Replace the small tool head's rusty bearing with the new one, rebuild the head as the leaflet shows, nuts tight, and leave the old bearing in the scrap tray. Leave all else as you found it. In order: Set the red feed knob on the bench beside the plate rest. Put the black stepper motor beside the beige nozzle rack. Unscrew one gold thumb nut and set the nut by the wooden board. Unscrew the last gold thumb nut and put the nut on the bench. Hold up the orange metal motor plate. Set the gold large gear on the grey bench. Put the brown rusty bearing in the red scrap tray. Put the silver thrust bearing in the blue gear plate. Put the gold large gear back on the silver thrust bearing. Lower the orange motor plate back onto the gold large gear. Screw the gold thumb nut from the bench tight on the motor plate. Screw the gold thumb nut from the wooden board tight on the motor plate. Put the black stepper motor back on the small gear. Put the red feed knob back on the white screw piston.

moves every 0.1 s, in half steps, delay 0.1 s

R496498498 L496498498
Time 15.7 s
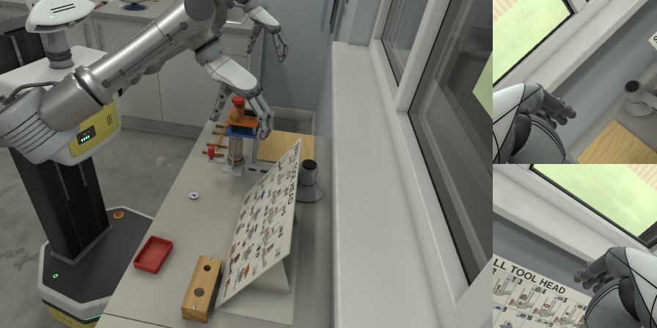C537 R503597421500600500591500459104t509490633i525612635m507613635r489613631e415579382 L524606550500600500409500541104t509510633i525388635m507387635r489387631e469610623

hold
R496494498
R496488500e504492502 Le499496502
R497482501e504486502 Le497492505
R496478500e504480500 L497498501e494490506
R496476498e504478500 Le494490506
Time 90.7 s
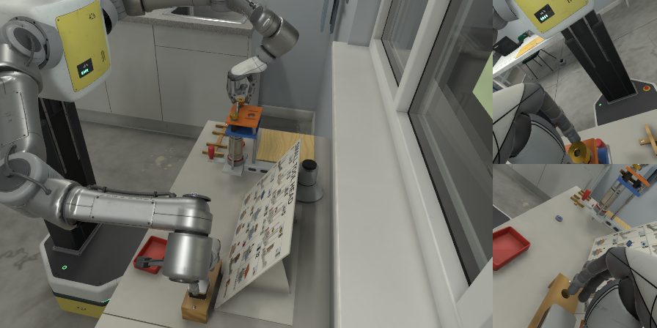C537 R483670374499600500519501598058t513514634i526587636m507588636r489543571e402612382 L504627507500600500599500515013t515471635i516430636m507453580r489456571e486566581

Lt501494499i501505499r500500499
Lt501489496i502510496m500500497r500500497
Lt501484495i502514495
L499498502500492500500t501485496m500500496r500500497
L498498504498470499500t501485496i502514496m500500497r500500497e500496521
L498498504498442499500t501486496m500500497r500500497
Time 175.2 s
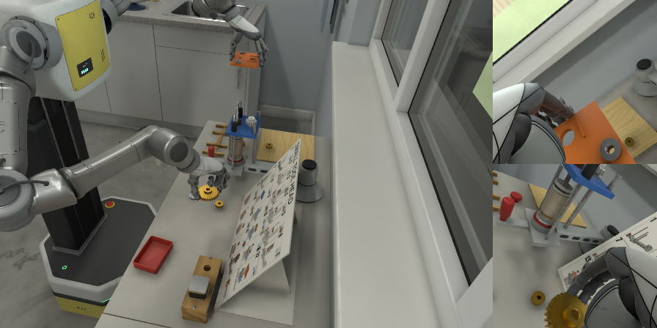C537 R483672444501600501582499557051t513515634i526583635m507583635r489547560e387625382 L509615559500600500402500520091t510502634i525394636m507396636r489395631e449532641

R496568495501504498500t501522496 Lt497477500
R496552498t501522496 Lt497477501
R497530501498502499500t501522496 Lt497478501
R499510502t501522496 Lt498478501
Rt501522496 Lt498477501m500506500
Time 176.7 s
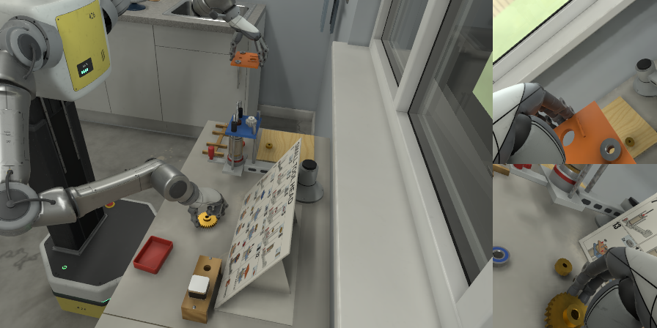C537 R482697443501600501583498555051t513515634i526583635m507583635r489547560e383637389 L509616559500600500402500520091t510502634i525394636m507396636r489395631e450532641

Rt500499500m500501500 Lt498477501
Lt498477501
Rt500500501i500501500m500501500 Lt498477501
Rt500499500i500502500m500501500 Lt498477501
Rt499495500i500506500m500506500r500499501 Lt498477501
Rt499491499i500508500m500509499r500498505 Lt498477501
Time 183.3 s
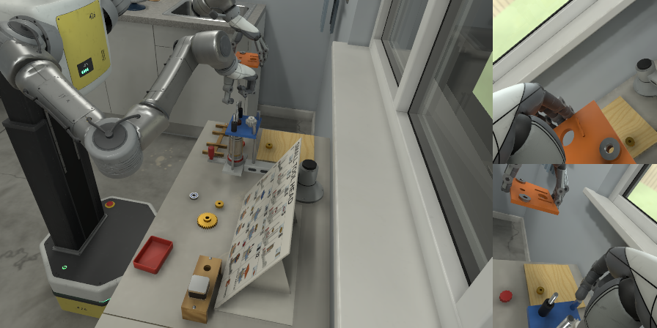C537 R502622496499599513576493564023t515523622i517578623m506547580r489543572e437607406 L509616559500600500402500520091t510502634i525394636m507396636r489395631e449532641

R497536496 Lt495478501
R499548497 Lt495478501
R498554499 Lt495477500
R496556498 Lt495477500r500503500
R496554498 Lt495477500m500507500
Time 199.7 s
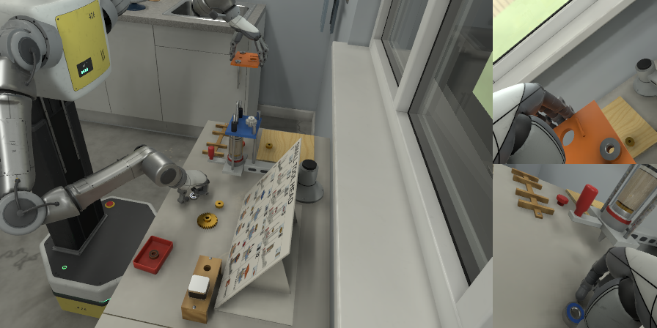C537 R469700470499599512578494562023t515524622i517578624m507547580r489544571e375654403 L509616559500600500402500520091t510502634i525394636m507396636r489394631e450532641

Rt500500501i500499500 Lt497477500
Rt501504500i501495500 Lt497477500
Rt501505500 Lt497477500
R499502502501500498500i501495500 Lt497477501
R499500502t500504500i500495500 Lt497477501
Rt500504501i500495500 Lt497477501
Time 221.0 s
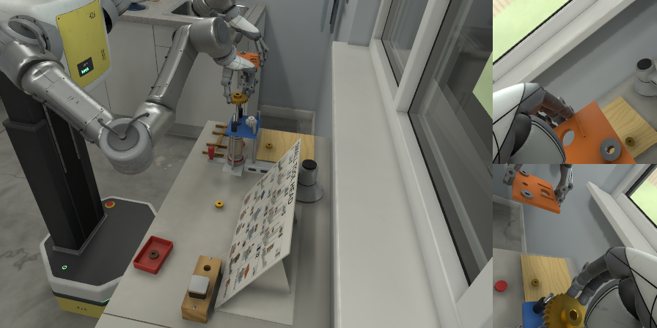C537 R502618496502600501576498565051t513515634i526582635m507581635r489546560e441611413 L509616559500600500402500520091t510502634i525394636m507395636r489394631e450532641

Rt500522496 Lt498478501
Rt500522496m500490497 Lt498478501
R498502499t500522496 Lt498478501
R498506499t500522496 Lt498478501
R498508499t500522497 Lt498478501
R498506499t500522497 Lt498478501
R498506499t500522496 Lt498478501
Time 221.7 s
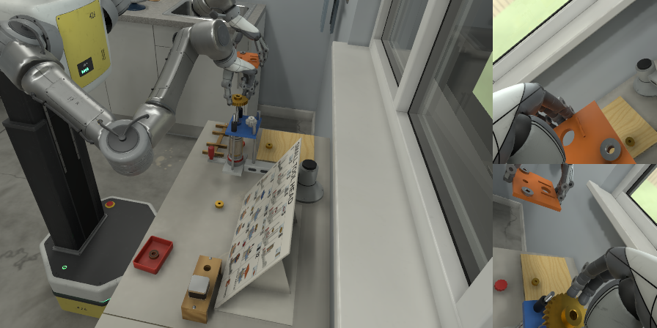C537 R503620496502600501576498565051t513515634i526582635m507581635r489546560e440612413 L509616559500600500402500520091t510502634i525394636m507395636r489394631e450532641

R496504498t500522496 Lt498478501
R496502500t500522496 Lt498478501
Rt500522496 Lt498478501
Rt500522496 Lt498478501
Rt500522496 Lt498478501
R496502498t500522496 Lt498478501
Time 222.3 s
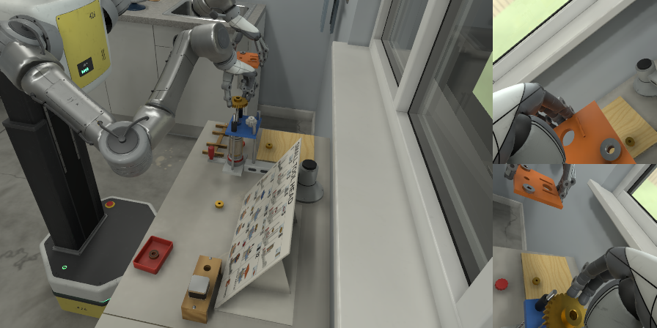C537 R502622496502600501576498565051t513515634i526582635m507581635r489546560e440613413 L509616559500600500402500520091t510502634i525394636m507395636r489394631e450532641

R496516498t500522497 Lt498478501
R496532498t500522497 Lt498478501
R496540498t500522496 Lt498478501
R496542498t500522496 Lt498478501
R496540498t500522496 Lt498478501
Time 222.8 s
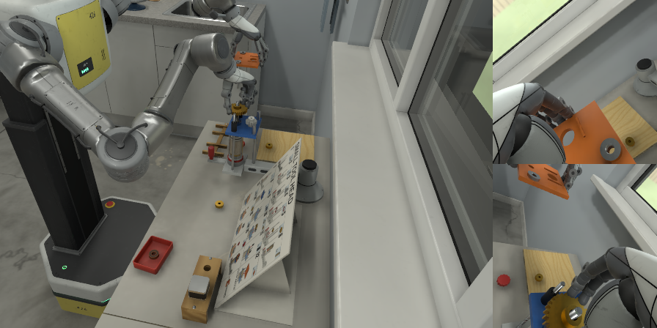C537 R502629496502600501576498565051t513515634i526582635m507581635r489546560e438617413 L509616559500600500402500520091t510502634i525394636m507395636r489394631e450532641

R496536500t500522496 Lt498478501
R496528498t500522496 Lt498478501
R498520499t500513498i499494499m500494498 Lt498478501
R498508499t500502500i500499500m500499500 Lt498478501
Rt500499500i500501500m500501500 Lt498478501
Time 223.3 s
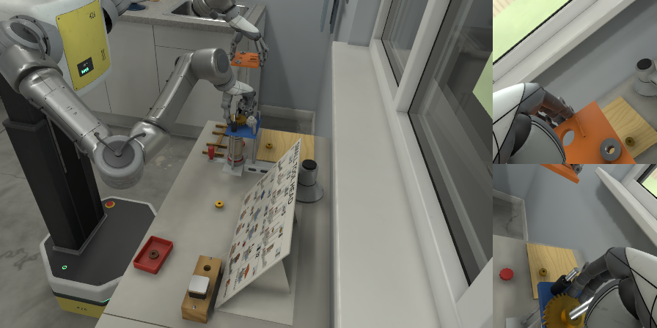C537 R503637496502600501576498565051t513514634i526582635m507582635r489546560e435622413 L509616559500600500402500520091t510502634i525394636m507395636r489394631e450532641

R496498498 Lt498478501
Ri500501500m500501500 Lt498478501
Rt500499500i500501500m500501500 Lt498478501
Rt499496500i500504500m500504500 Lt498478501
Rt499493500i500509500m500509500r500498504 Lt498478501
Rt499495500i500509500m500509500r500497507 Lt498478501
Rt500499500r500497507 Lt498478501
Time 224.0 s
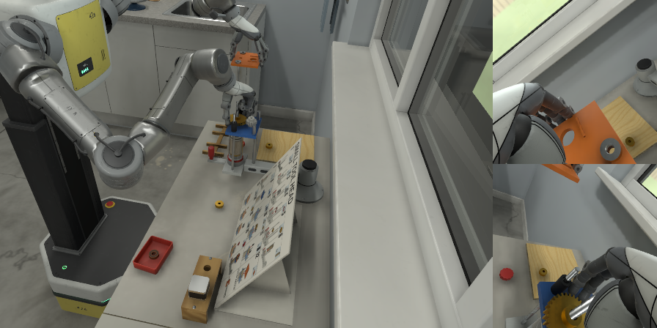C537 R502637496502600501576498565066t512508634i526590635m507590635r489545562e435622413 L509616559500600500402500520091t510502634i525394636m507395636r489394631e450532641

Rr500499506 Lt498478501
Rr500500504 Lt498478501
R496492498r500501503 Lt498478501
R496476498 Lt498478501
R498458499r500500501 Lt498478501
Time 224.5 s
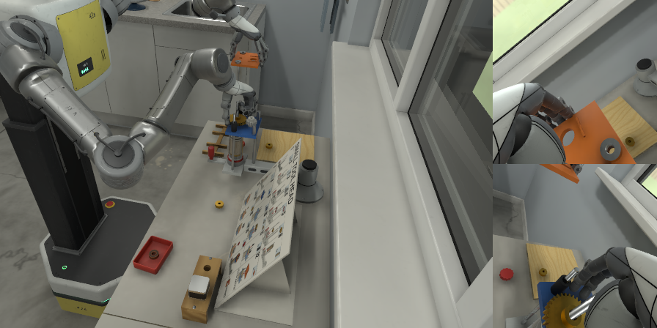C537 R502636496502600501576498565070t512508634i526594635m507593635r489544571e435622413 L509616559500600500402500520091t510502634i525394636m507395636r489394631e450532641

R497446501 Lt498478501
R497440501 Lt498478501
R498436499 Lt498478501
R496440498 Lt498478501
R496452498 Lt498478501
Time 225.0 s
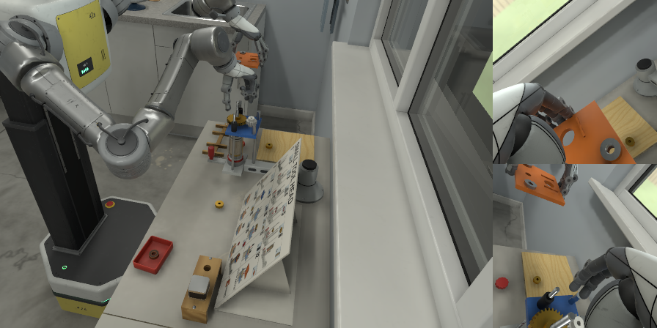C537 R502622496502600501576498565070t512508634i526594635m507593635r489543571e439614413 L509616559500600500402500520091t510502634i525394636m507395636r489394631e450532641

R498466499 Lt498478501
R499482497 Lt498478501
Lt498478501
R496498498 Lt498478501
Lt498478501
Lt498478501
Lt498478501
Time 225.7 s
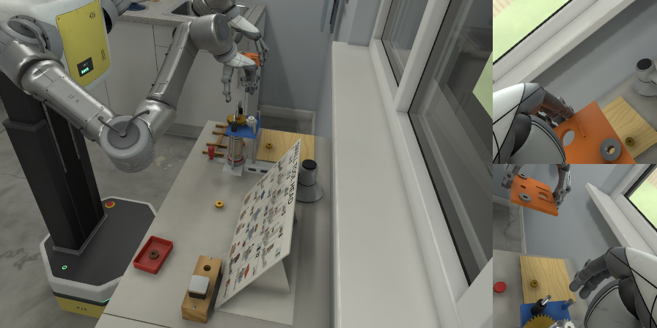C537 R502617496502600501576498565070t512508634i526594635m507593635r489543571e441609414 L509616559500600500402500520091t510502634i525394636m507395636r489394631e450532641

Rt500499500i499502500m500497499 Lt498478501
Rt499494501i497508501m499479491 Lt498478501
Rt498488500i493514500m498461472 Lt498478501
Rt498485499i493515499m500461457 Lt498478501
Rt498488498i494509498m503477458 Lt498478501
Ri497504499m502492478 Lt498478501
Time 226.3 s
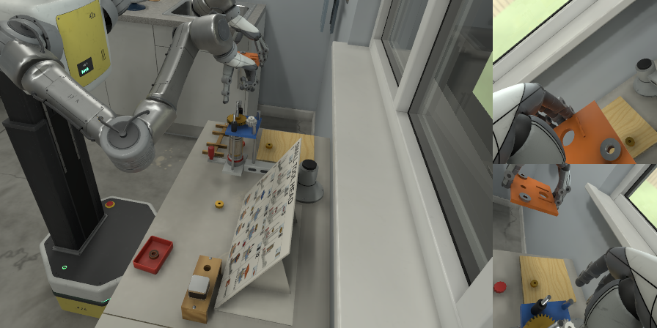C537 R502617496502600501576498565070t509494634i519610635m507550598r489543571e441610414 L509616559500600500402500520091t510502634i525394636m507395636r489394631e450532641

Rm500497492 Lt498478501
Rm500500496 Lt498478501
R497498496t501504501i500499500 Lt498478501
R493498483500502500500t501508501i499496501 L496498482t498478501
R487498461500504500500t502511501i500493501 L495498459t498478501
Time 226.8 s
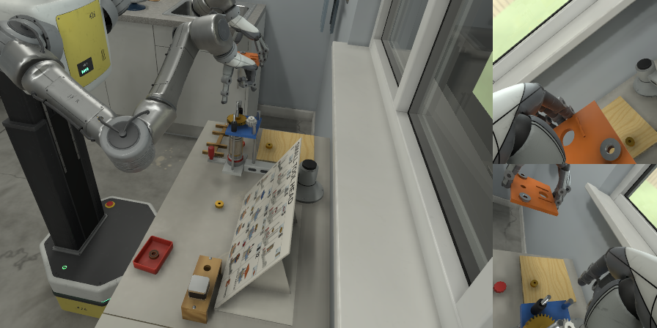C537 R502617496502600501576498565071t509492633i517611634m507547581r489543571e441610413 L509616559500600500402500520091t510502634i525394636m507395636r489394631e450532641

R479498432500506500500t502511501i500490501 L496498427t498478501r501505501
R474500409500508500500t502511500i500490500e452510445 L495498402t498478501e557482415
R470512398499512502500t502511500i500490500 L494500388501502498500t498478501e561480399
R469528397499514502500t502511500i500490500 L494498384t498478501r500504500e558484390
R472552413499516502500t502510500i500490500 L493500385t499478501e553490388
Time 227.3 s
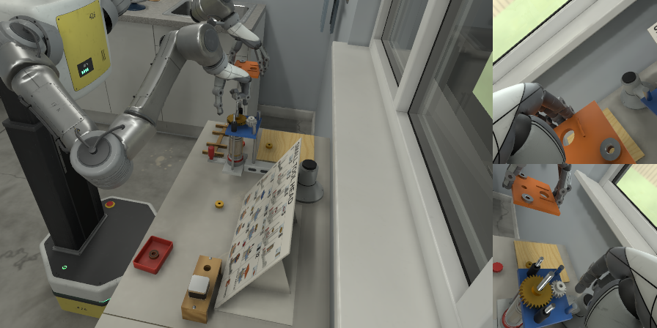C537 R497618476501600501581498558046t512510634i516596635m507547581r489543571e431612402 L509616537500600501402500520091t510502634i525394636m507396636r489394632e461528625

R476576431499516502500t502509500i500489500 L493500385t499478501i499510502m500506500e545494386
R481592454499514502500t500502500i500490500 L494500388t499478501m500505500r500505501e537496388
R485602472499512502500t500501500i500495500 L495500386500502500500t499478501e531500387
R490610485500512500500i500497500 L495500391t499478501e524504391
R490612493498512499500t500501500 L495500398t499478501e517508396
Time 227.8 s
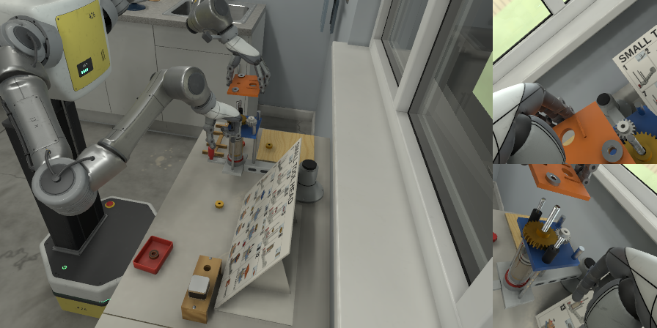C537 R492641462500600501588500548031t513518634i516582636m507547581r489543571e413623393 L508617507500600501402499521090t510502634i525393636m507396636r489395632e471526595

R491610495498512499500t500499500 L496506426t499478501r500504501e514514423
R492610498498512499500t500505499i500493499m500500498r500500499 L496516457t499478501e513520450
R493604501498512499500t500502500i499500500m500500499r500500501 L497514485t499478501
R495600502498510499500i500501500r500500501 L498506499t499478501r500503500
R496592500500510500500m500500501 Lt499478501
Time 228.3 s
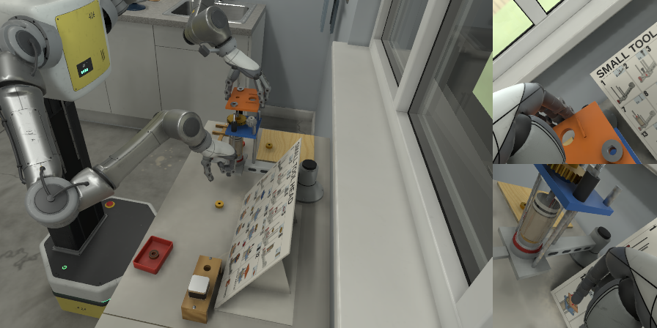C537 R491669460500600500593500538026t514521634i516579635m507547579r489543571e400639397 L507621493500600501402500521090t510502634i525393636m507396636r489394632e474528578

R495584502500508500500i500501500 Lt499478501
R497568501498508499500r500500499 Lt499478501r500504501
R499550502 Lt499478501
R499526502 Lt499478501
R498508504 Lt499478501
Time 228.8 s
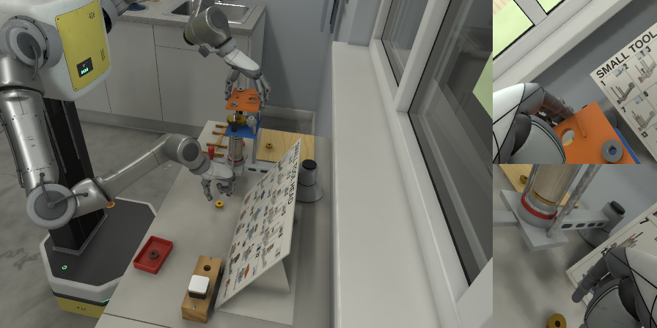C537 R490688459499600500595501532028t514520634i516581635m507547580r489543571e394648403 L507621493500600501402500521090t510502634i525393636m507396636r489394632e475529578

Lt499478501r499503500
R497498501500502500500 Lt499478501
Lt499478501
Lt499478501r500504501
Lt499478501
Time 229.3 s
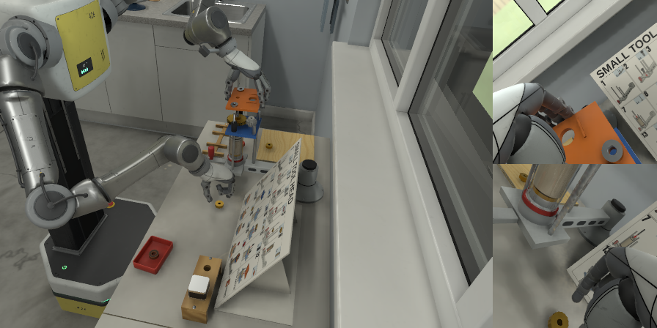C537 R490688459500600500595500532028t514520634i516581635m507547580r489543571e393649404 L507621493500600501402500521090t510501634i525393636m507396636r489394632e475529578

Lt499478501
R500496504 L498496504t499478501
L499496506t499478501r500503500
R500498504 Lt499478501
Lt499478501
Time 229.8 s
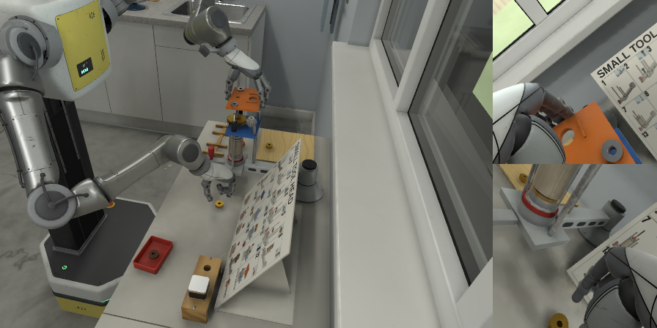C537 R490688460500600500595500532028t514520634i516581635m507547580r489543571e393649404 L507621493500600501402500521090t510501634i525393636m507396636r489394632e475529579

Lt499478501r500504500
Lt499478501
L497498501t499478501r500505501
L497500501t499478501
L499500502497500501500t499478501
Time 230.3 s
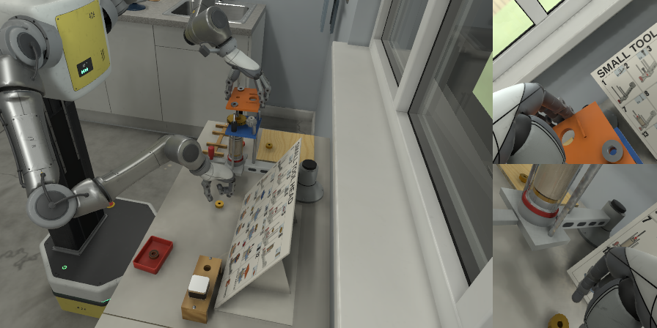C537 R491688460500600500595500532028t514520634i516581635m507547580r489543571e394649404 L507621493500600501402500521090t510502634i525393636m507396636r489395632e475529579

L499500502496500503500t499478501r500504500
L498502504496500503500t499478501
L496502503496500503500t499478501
L497502501t498478501r500505501
L499502502496500503500t498478501
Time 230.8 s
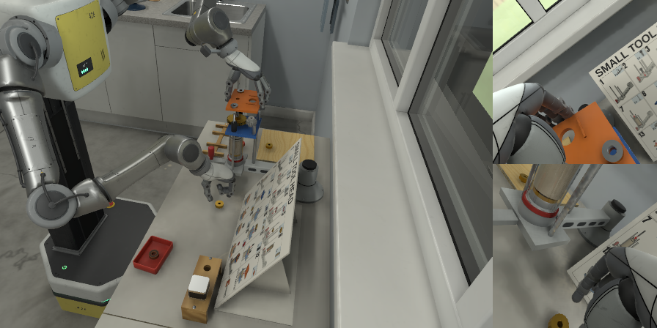C537 R491688460500600500595500532028t514520634i516581635m507547580r489543571e394649404 L507622493498600498402498521090t510502634i525393636m507396636r489395631e475530580

Lt498478501
L498500504496500503500t498478501r500504501
L498500504t498478501
L498502504496498503500t498478501
L498502504t498478501
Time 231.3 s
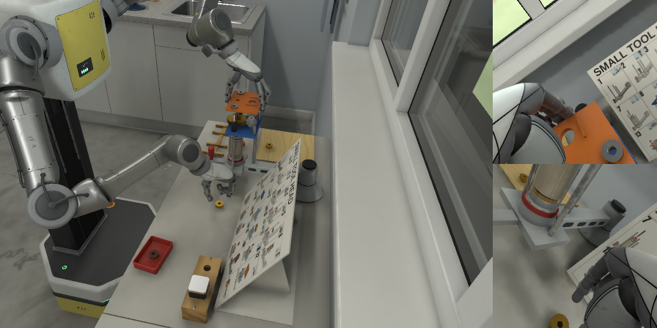C537 R491688460500600500595500532028t514520634i516581635m507547580r489543571e394649404 L507623493496600496402497521090t510501634i525393636m507396636r489394632e476532581

L499502502496500503500t498478501r500503500
L499502502t498478501
Lt498478501
Lt498478501r500504501
L496496503t498478501
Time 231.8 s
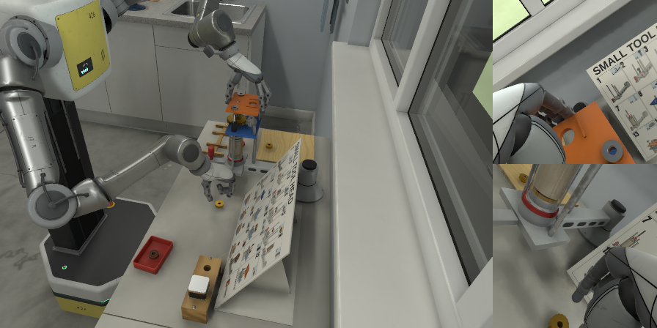C537 R491688460500600500595500532028t514520634i516581635m507547580r489543571e394649404 L508624493494600494402496521090t510501634i525393636m507396636r489394632e477533583

Lt498478501
L496498503t498478501
L497506501t498478501r500503500
L497512501t498478501
Lt498478501
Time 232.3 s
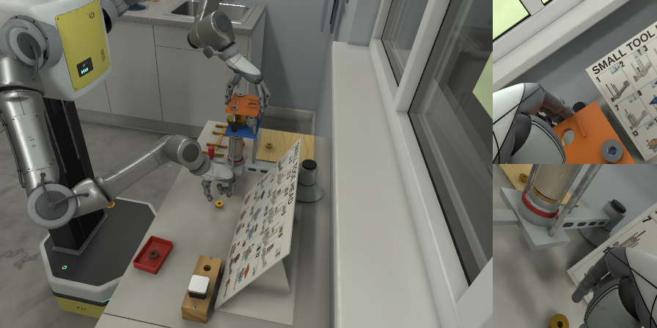C537 R491688460500600500595500532028t514520634i516581635m507547580r489543571e394649404 L507625493494600494402496521090t510501634i525393636m507396636r489394632e477533583

Lt498478501r500504501
L498496504t498478501
Lt498478501
L498498504t498478501r500503500
L498502504t498478501
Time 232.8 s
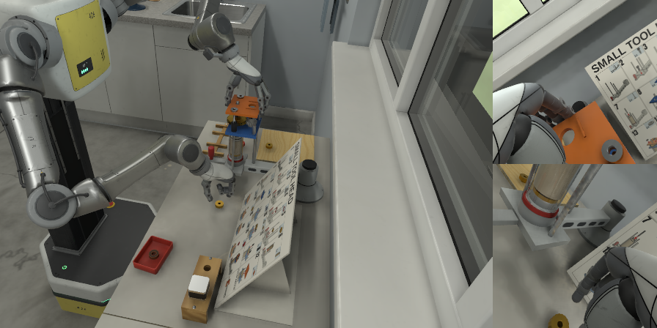C537 R491688460500600500595500532028t514520634i516581635m507547580r489543571e394649404 L507626493494600494402496521090t510501634i525393636m507396636r489394632e477534582

L500504504499498502500t498478501
L499506502t498478501r500504501
L499504502t498478501
L497504501t498478501
L498504504500498500500t498478501
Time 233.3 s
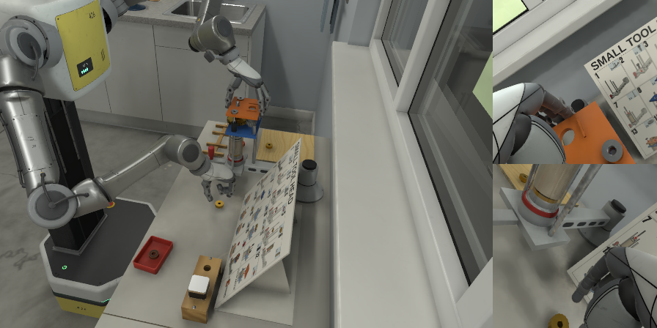C537 R491688460500600500595500532028t514520634i516581635m507547580r489543571e394649404 L508628493494600493402495520090t510501634i525393636m507396636r489394632e478536582

Lt498478501r500503500
Lt498478501
Lt498478501
Lt498478501r500504501
L497500501t498478501e500500496
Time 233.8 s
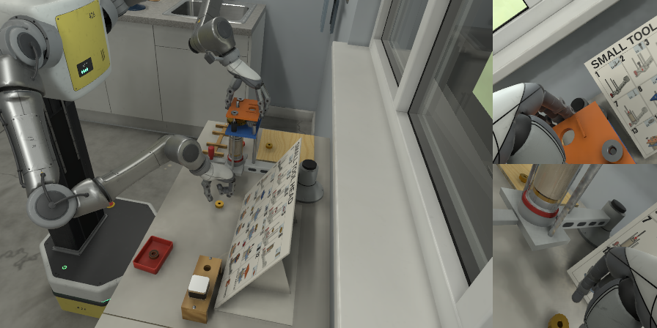C537 R491688460500600500595500532028t514520634i516581635m507547580r489543571e394649404 L508629493493600493402495519090t510501634i525393636m507396636r489394632e478536582

L499514502t498478501e504510493
L499524502t498478501r500503500e508518493
L498524504t498478501e509522496
L496516503t498487501i500506501m500503500r500502500e506516497
L496508503t500498500i500501500m500501500r500501500e504510497
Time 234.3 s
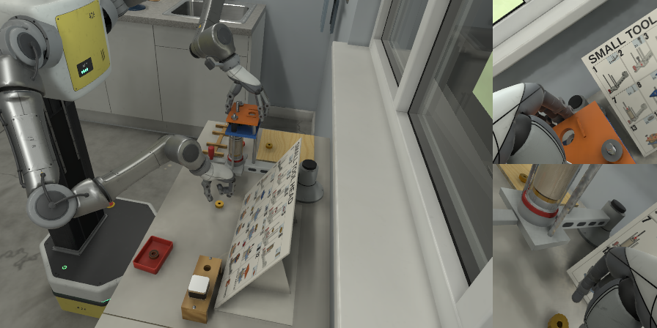C537 R491688460500600500595500532028t514520634i516581635m507547580r489543571e394649404 L508634493493600493402495519090t510501634i525393636m507396636r489394632e479539581

Lt500501500i500499500m500499500r500500501
Lr500499500
Lt500500501i500499500m500499500r500499500
Lt500500501m500499500r500498500
Lt500503500m500496500r500496500
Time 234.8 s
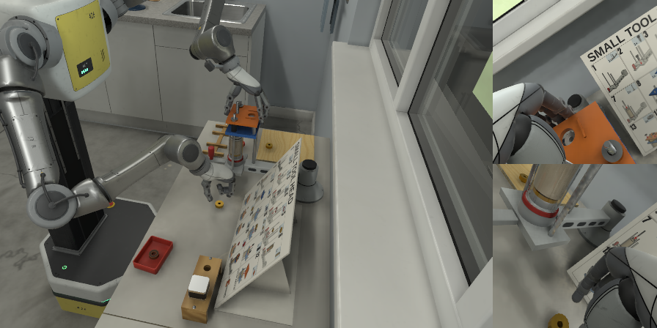C537 R491688460500600500595500532028t514520634i516581635m507547580r489543571e394649404 L508634493493600493402495519096t510504634i525390636m507394636r489393632e480540581

Lt499505499i499499500m500492500r500496500
Lt499505498i499498499m500494499r500497500
Lt500503499i499498499r500498500
L497494501i500497499
L496482503
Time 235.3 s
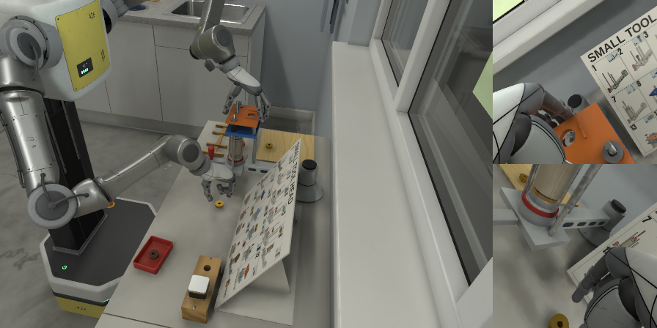C537 R491688460500600500595500532028t514520634i516581635m507547580r489543571e394649404 L508634493494600493402495519104t509510633i525390636m507387635r489388632e480540581

L496466503i500496499
L499452502i500498499r500499499
L499446502i501500500e484464505
L499444502i500501500e482462504
L496448503e484468505
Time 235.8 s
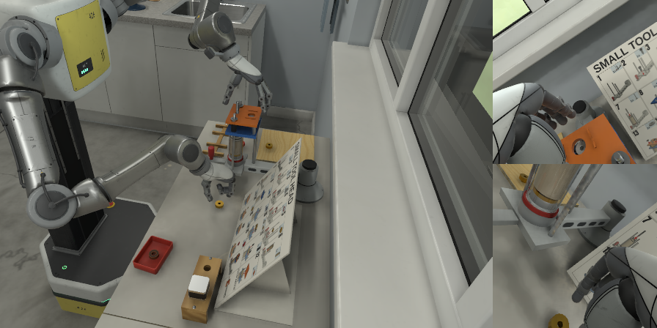C537 R491688460500600500595500532028t514520634i516581635m507547580r489543571e394649404 L508624493494600493402495519104t509510633i525387635m507387635r489387631e477534582

L496458503e487476502
L499470502
hold
hold
hold
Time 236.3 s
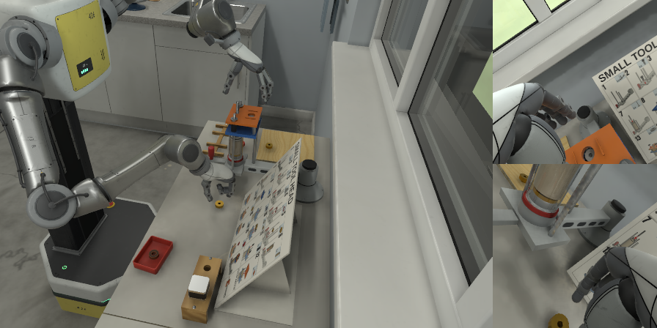C537 R491688460500600500595500532028t514520634i516581635m507547580r489543571e394649404 L508617493493600493402495519104t509510633i525388635m507387635r489386631e474528584

hold
Li498499500m499514500r500506501
Li495500500m498541490r499532498
Li493500500m499559465r499559478
Li494501500m501547449r500558450
Lm502522459r501535448
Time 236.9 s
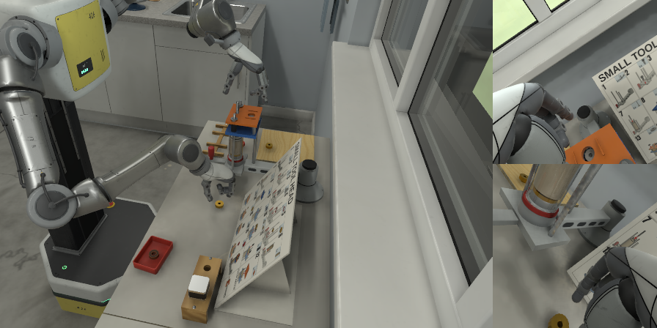C537 R491688460500600500595500532028t514520634i516581635m507547580r489543571e394649404 L508617493493600493402495519079t509510633i519387634m505442612r487436618e474528583

Lm501505480r502510468
Lm500501494
Lm500500498r501499494
Le508516506
L497498501e525550522
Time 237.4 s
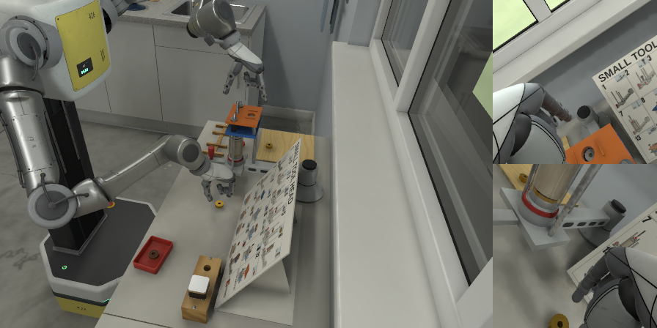C537 R491688460500600500595500532028t514520634i516581635m507547580r489543571e394649404 L508617493494600493402495519073t509510633i516388634m507453580r490456573e474528583

Le537582533
Le539598530
Le535604528
Le530606520
Le525610513
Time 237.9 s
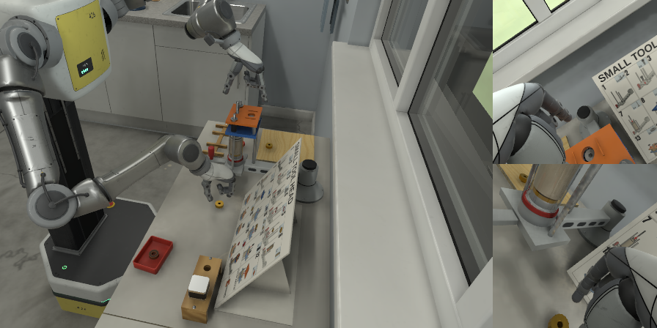C537 R491688460500600500595500532028t514520634i516581635m507547580r489543571e394649404 L508617493493600493402495519073t509510633i516388634m507453580r490456571e481546590

Le520614509
Le515616497
Le510616490
L497500501e503614481
Le500580482
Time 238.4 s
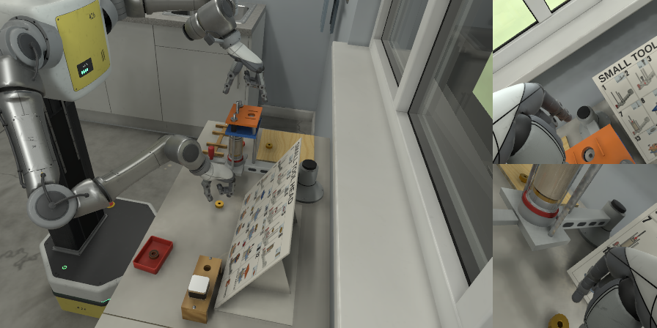C537 R491688460500600500595500532028t514520634i516581635m507547580r489543571e394650404 L508617494493600493402495519073t509510633i516388634m507453580r490456571e486574592

hold
hold
hold
hold
R497514501 L505498521500502500500t501496501i500502501
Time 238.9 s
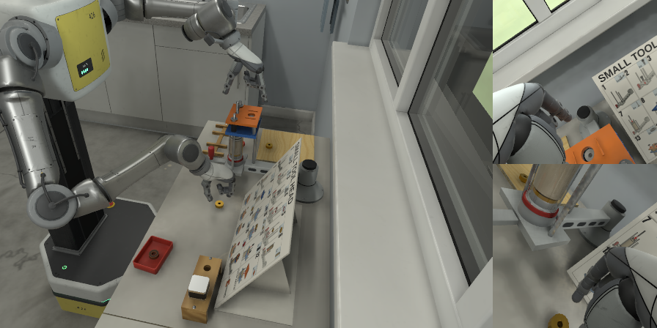C537 R491688460500600500595500532028t514520634i516581635m507547580r489543571e394650404 L507617493493600493402495519073t509510633i516388634m507453580r490456571e486584590

R497530501 L513498543501504498500t501492501i500505501
R497538501 L526496570501506498500t502490501i500508501
R499532502t500502500i500498500 L534496590501508498500t502489500i500510500
R499520502t501505500i500495500 L537498601501510498500t502490500i500510500
Ri500495500 L538502604501510498500t502491500i500510500
